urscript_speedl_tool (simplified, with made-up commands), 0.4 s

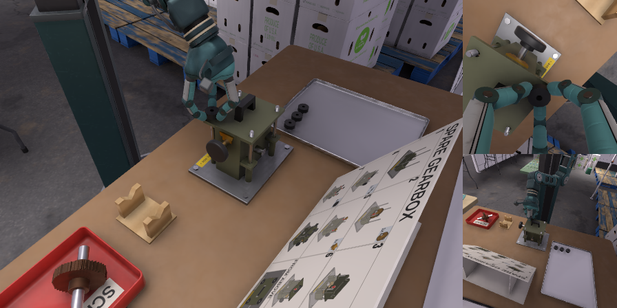R -38 407 538, 0 100 0, -86 0 51, 24, tips 0 -21 152, 17 10 152, -17 10 151. Base. Camera 571, 1 70 71, 100 -1 0

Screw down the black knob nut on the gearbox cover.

speedl(in_tool([0.002, -0.001, -0.002, 0.01, 0.00, 0.82]), a=5)
rq_move(240)
set_thumb([0.000, -0.005, 0.005])
set_index([0.009, 0.004, 0.010])
set_middle([-0.009, 0.002, 0.010])
set_base([0.000, 0.000, 0.000])
